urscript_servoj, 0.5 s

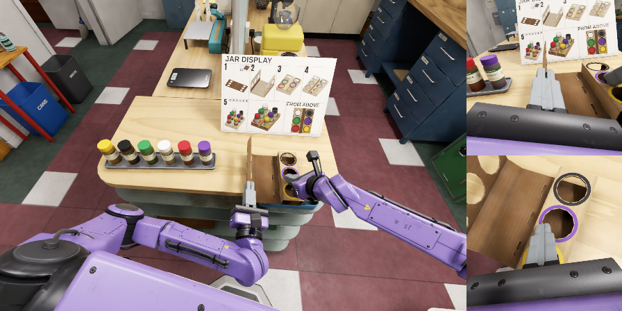R joints 60 52 94 118 27 51 23, 503 -71 55, 51 46 -73, 68 -73 1, 0. L joints 30 25 88 116 -109 132 24, 411 51 105, 98 22 0, 21 -93 -30, 1. Torso joints 833. Base. Camera 118 19 660, 57 16 -81, 27 -96 0
servoj([1.0559, 0.9121, 1.6356, 2.0531, 0.4729, 0.8842, 0.3940]) # right
rq_move(255) # right
servoj([0.5268, 0.4302, 1.5363, 2.0197, -1.9096, 2.3117, 0.4149]) # left
rq_move(252) # left
set_torso([0.833])
set_base([0.000, 0.000, 0.0000])

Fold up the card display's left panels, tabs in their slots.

servoj([1.0498, 0.8985, 1.6267, 2.0311, 0.4831, 0.8824, 0.3892]) # right
rq_move(254) # right
servoj([0.4879, 0.3350, 1.5911, 1.9386, -1.8879, 2.2442, -0.0366]) # left
rq_move(254) # left
set_base([0.000, 0.000, -0.0001])
